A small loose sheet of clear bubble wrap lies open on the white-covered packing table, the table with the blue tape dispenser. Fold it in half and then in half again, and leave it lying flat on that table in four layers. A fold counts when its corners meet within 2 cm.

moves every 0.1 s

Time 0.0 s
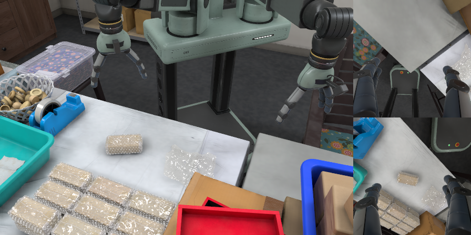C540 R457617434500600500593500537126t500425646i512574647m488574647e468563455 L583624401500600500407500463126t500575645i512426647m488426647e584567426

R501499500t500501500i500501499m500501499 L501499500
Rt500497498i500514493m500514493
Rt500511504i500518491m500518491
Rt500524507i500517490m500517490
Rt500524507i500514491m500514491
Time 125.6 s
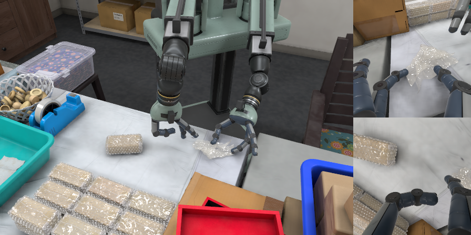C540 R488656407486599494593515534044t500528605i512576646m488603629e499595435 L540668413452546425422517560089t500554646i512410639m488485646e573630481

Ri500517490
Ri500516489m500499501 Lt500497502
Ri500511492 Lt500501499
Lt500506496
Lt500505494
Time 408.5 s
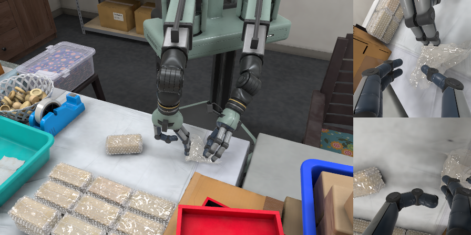C540 R490664410491600502598509484026t500526601i512569646m488570646e498601434 L524664401449561439482562577038t500528645i512473647m488472647e560621462

R503497509
R502507506
R501513503 Lt500517501
R500514501
R500513501500500500500t500500501
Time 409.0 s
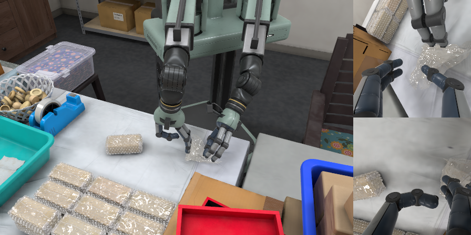C540 R491665413490599502598510485026t500526600i512570646m488570646e499602436 L523664401449561439482562577039t500528645i512473647m488472647e560621462

R499513500
Lt500516502
R500510500
hold
Lt500516503
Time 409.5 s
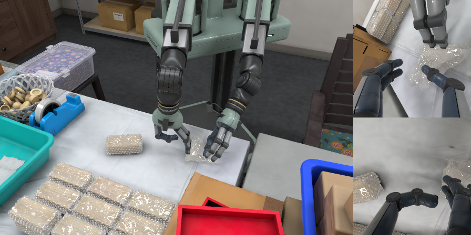C540 R491667413493600501599507485027t500526601i512571646m488571646e497603437 L523664401450561439482562577039t500528644i512473647m488472647e560621462

Rt500500499
Lt500515503
R501503500 L500504500
R501494500501500503500 L500501499500500500500
R501487500 L500500499
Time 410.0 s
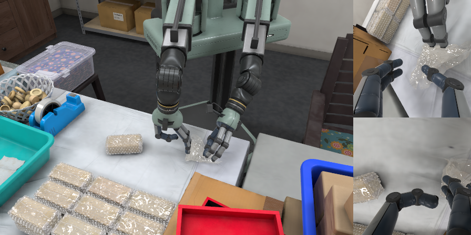C540 R491666413493600501599507485027t500526600i512570646m488570646e497603437 L524664401450561439482562577039t500529645i512473647m488472647e560621462

R501483500 L500500499
R500480503501501504500
R500479508501503503500 L500502500500500500500t500512501
R499478512501505502500 L500500501t500511501
R499478515500507501500 L500496502t500510501
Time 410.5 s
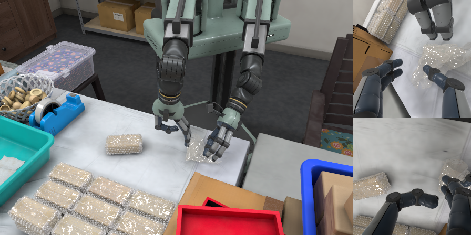C540 R490658415490599502598510482026t500526600i512569647m488569646e499597439 L524663401450561439482562577043t500532646i512473647m488472647e561620462

R499481514500506500500 L500492502t500509501
R499487510500504500500 L500488502500500499500t500507501
Rt500500501 L501484502t500503500
L503481502499501499500t500499500
Rt500501502 L506479502499501499500t500493499
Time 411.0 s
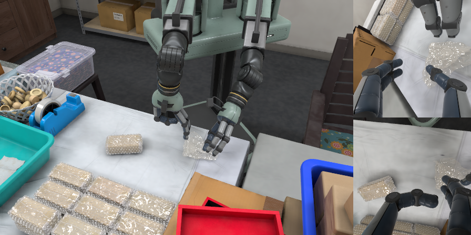C540 R490654418490599502597510477025t500527601i512569647m488569646e498593442 L524658402450561439483562577048t500537647i512473647m488472647e561616463

L509480503499501499500t500492499
L515482504499502498500t500493499
Rt500500501 L524486506498503497500
L532493508495503498500
Rt500500499 L536500509492503500500
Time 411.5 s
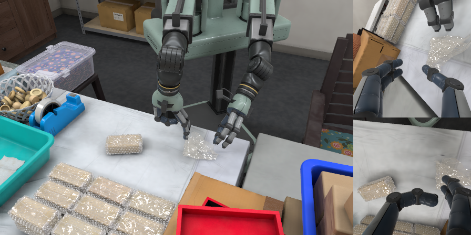C540 R490654418490599502597510477025t500527603i512569647m488569646e498593442 L532652404450561439487565575040t500530646i512473647m488472647e566611465

L537507510488504503500
L538513510485504505500
L533513508486503505500
hold
Rt500500501
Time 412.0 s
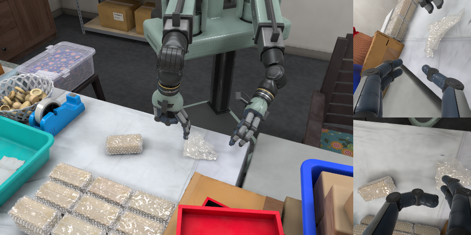C540 R490654419490599502597510477025t500527601i512569647m488569646e498593442 L544656407444547432486576564040t500529646i512473647m488472647e580620472

Rt500499500
Rt500499498
Rt500499497
L500500502499501499500
L495500512495502496500
L489501523490504492500
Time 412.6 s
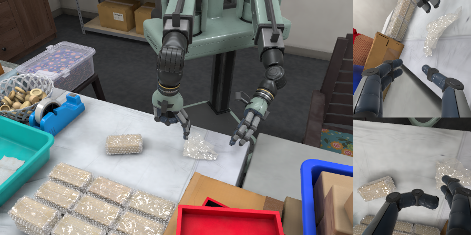C540 R490654418490599502597510477026t500526599i512569647m488569646e499593442 L544657409444546431489578561040t500529646i512473647m488472647e580621474

Rt500500501 L483501531486506489500
L480502533485507487500
L478503530485506487500
L476504526487506488500
L475505522488505489500
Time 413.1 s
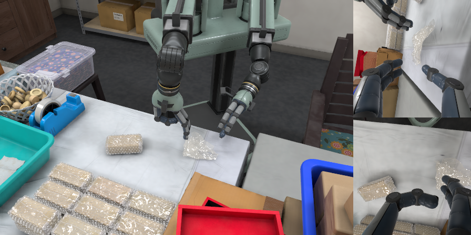C540 R490654419490599502597510477026t500526600i512569647m488569646e498593442 L535658420446542427508589545040t500529646i512473647m488472647e573623487

L474505520488505490500
L473505519488505490500
L474505518489505491500
L482503513493503493500
L490502507496502496500
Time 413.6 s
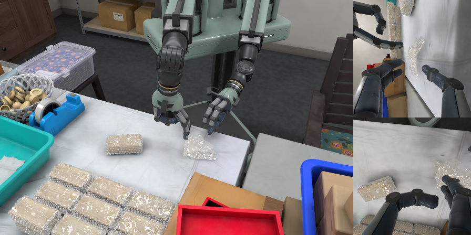C540 R490654419490599502597510477026t500526600i512569647m488569646e499593442 L526660427446538425521593531040t500529646i512473647m488472647e565626495

Rt500500501
hold
hold
hold
R497502505500499500500 L500493496506499503500
R493505511500498500500 L500486492511498506500
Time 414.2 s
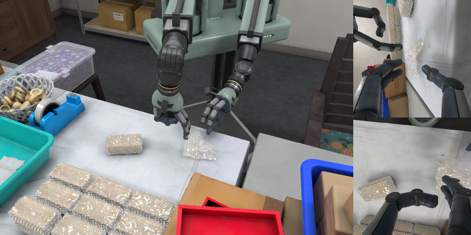C540 R490654419490599502597510477026t500526601i512569647m488569646e498593442 L525659427446538425522592531040t500529646i512473647m488472647e565626495

R490508516500497500500t500501501 L500481488516497509500
R489509518500496501500 L501481486518497509500
R489509519500496501500t500501502 L499486484519496509500
R489508518500496501500 L496492482519496509500
R492505513t500500502 L494497480519495508500
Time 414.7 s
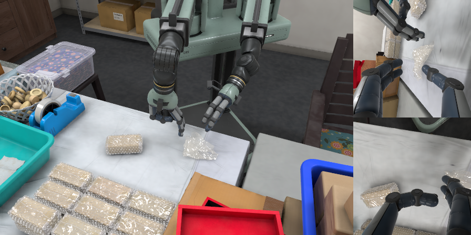C540 R486658426490599502598511482024t500527603i512569647m488569646e495596449 L524654422444548433509584553040t500529646i512473647m488472647e565617486

Rt500500501 L493499479519495508500
Rt500499497 L492500478519495508500
L492501478519495508500
Rt500499497 L491501478519495508500
L492503479518496508500
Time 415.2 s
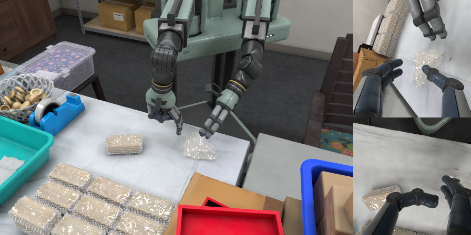C540 R484659427489599502598511483025t500527600i512569647m488569646e495597451 L520654413442558443496568573040t500529646i512473647m488472647e562613472

L493507484514496506500
L495512489509497504500
Rt500501501 L496515494505498503500
Rt500501502 L498517496502498502500
Rt500501502 L499515497
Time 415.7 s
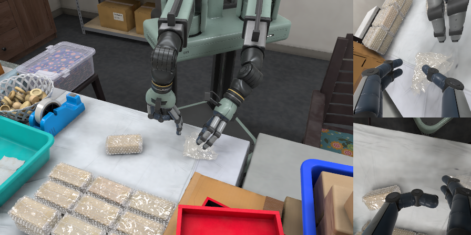C540 R484659427489599502598511483025t500527601i512569647m488569646e495597451 L518659409440562449489557581040t500529646i512473647m488472647e561616464

L500514499
Rt500500501 L500512500
Rt500500501 L500511500
Rt500499500 L500511500
Rt500499497 L500511500
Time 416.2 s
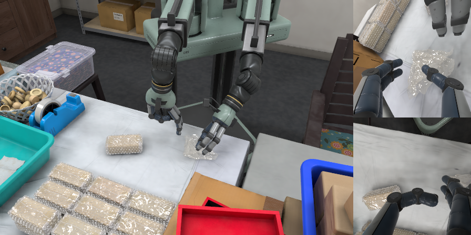C540 R484659427489599502598511483025t500527603i512569647m488569646e495597451 L518664408440561448488557581039t500528645i512473647m488472647e560620463

L501508500
Rt500499497 L501506499500500500500
Lt500505501
Lt500506502
Rt500500501 Lt500507502
Rt500501502 Lt500508502
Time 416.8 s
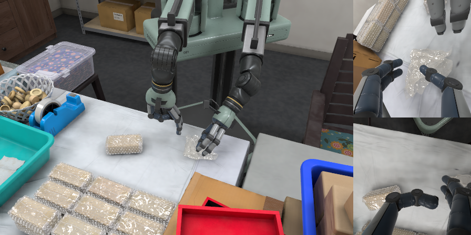C540 R484659427489599502598511483026t500526600i512569647m488569646e495597451 L518665409440561449488556582035t500524644i512473647m488472647e561621463

R501502498500497500500 Lt500509503
R501506497500492499500 Lt500510503
R501511495500487499500t500500499 Lt500511503
R502513494500485499500 Lt500511502
R502514494500485500500 L500504499t500512502
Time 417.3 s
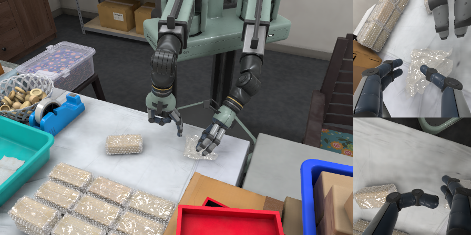C540 R485662426490599500599510497025t500527600i512569647m488569646e494599450 L518665409440561449488556582036t500526645i512473647m488472647e561621463

R502513494500487500500t500500501 Lt500513502
R502512494500489500500t500500502
R502512496500491500500t500501503 Lt500513503
R503509498500493500500t500501504 Lt500514503
R504505501t500501502
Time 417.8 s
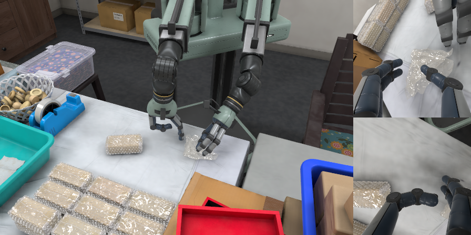C540 R485667425490599499599510510024t500528604i512569647m488569646e495603449 L518665408440561448488556582037t500527645i512473647m488472647e561621463

R505502503t500500498 Lt500515502
R505501504
R505500504t500499498 Lt500515502
R505500504 Lt500516502
R505500504t500500501
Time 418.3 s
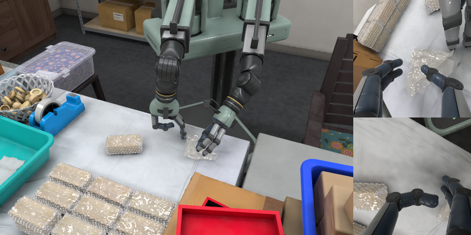C540 R487667426490599499599510511025t500527601i512569647m488569646e496603451 L518665408440561448488557582038t500527645i512473647m488472647e561621463

R505500504t500500501 Lt500516502
R505499504t500499498 Lt500516502
R505499503 Lt500517502
R505499502t500499497
R505500500t500500499
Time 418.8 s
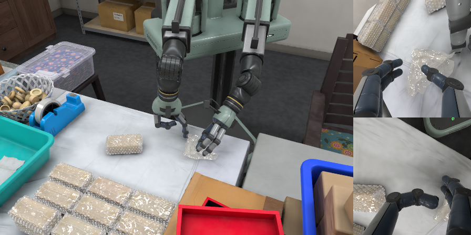C540 R489667428490599499599510511026t500526599i512569647m488569646e498603453 L518665408440561448487557581038t500528645i512473647m488472647e561621463

R506500500
R506500499t500500501
R506499498
R506499498
R505499498
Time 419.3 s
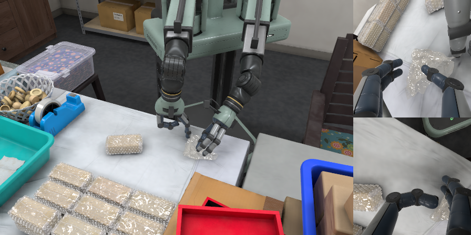C540 R491667427490599499599510511026t500526600i512569647m488569646e500603453 L518665408440561448487557581038t500528645i512473647m488472647e561621463

hold
hold
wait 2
R502500498
R503500496t500500501
R504500495 Lt500516502
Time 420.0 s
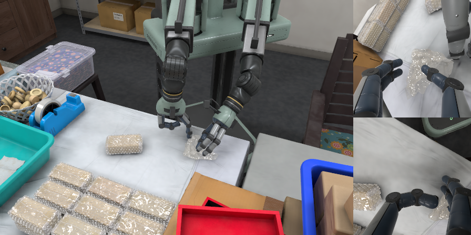C540 R492667427490599499599510511026t500526600i512569647m488569646e500603452 L518665408440561448487557581038t500528645i512473647m488472647e561621463

R504500495500499501500
R504499495
R504499495
R504499496500500500500t500501500
R504500496t500501501
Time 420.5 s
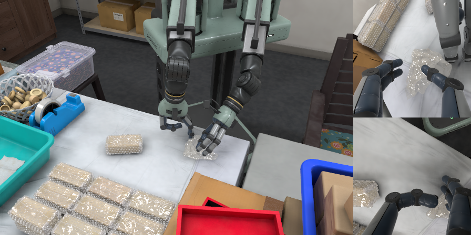C540 R494667425489599499599511512025t500527601i512569647m488569646e502603450 L518665408440561448487557581038t500528645i512473647m488472647e561621463

R504500497
Rt500500501
Rt500500502
Rt500500501
Rt500500498
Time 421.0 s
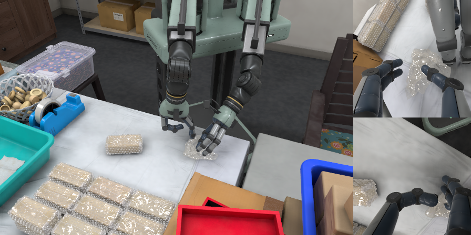C540 R495667424489599499599511512025t500527603i512569647m488569646e502603450 L518665408440561448487557581038t500528645i512473647m488472647e561621463

Rt500499497
R499499501
R497498503
R494497506
R493497507t500500501 Lt500515502
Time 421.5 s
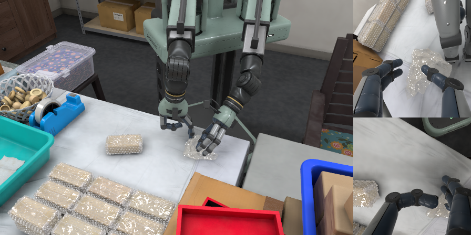C540 R493667426490599499599511512026t500526600i512569647m488569646e502603451 L518665408440561448487557581038t500528645i512473647m488472647e561621463

R492495508500502500500t500501501
R490492508500504500500t500501502
R488488507500505500500
R487485507501506500500
R487483503501508500500
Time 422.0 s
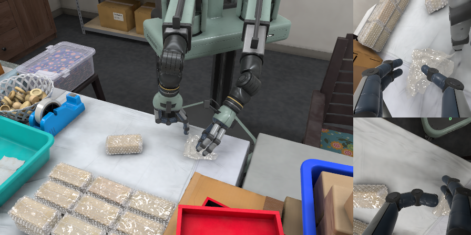C540 R489663429490599499599510506025t500527602i512569647m488569646e499600454 L518665408440561448487557581038t500528645i512473647m488472647e561621463

R487480498500510500500t500500501
R489481491500512500500t500500501
R492485485500514500500t500499497
R495490484500513500500t500499497
Rt500499497
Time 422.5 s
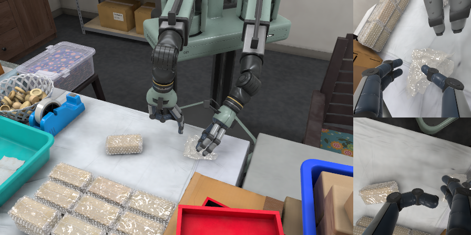C540 R485657425490599501599510490026t500526600i512569647m488569646e495595449 L518665408440561448487557581038t500528645i512473647m488472647e561621463

hold
R500499498
Rt500500501
hold
Rt500501502
hold
R500504501500498500500
R500512504500492500500
